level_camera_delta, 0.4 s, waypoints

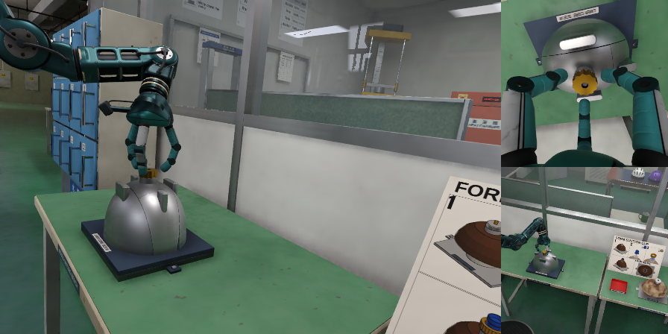R -216 147 695, 0 100 0, 0 0 100, 54, tips 0 -36 152, 31 18 152, -30 18 152. Base. Camera 334, 2 18 98, 99 -11 0

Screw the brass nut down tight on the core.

R499464500507469469501t500501499i501500500m500500500 B500500500
